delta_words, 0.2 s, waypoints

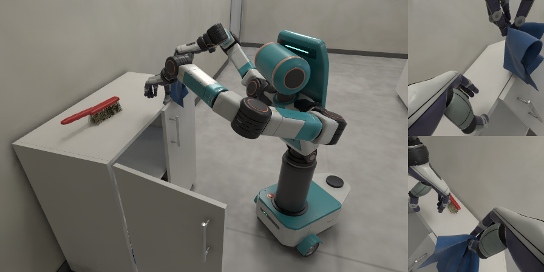R -112 396 1162, -36 93 0, -93 -36 -1, 0, tips 17 37 123, 21 53 121, 4 50 120, -12 52 118, -26 54 107. L -184 466 1016, -15 98 14, 73 21 -65, 50, tips 15 -15 122, 21 -80 123, 4 -80 123, -13 -80 120, -28 -82 106. Camera 1350, 0 54 84, 100 0 0

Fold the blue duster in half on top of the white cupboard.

R right 15 down 30 near 12 cw 15 open 1t501502499i500499499m500500500r500501500l500500500 L right 0 tipaway 0 open 1t500500501i500500501m500501500r500501500l500500500
